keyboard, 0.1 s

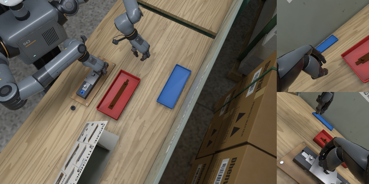R -178 1074 560, 1 100 0, 92 0 -38, 15, tips 14 31 123, 25 62 124, 6 62 124, -14 42 57. L 42 1013 615, 0 100 0, -88 0 47, 17, tips 17 -30 124, 25 -63 124, 6 -64 125, -13 -40 67. Base. Camera 1140, 3 93 37, 100 -3 0

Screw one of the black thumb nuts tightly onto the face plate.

R> e1 x15 L> x1
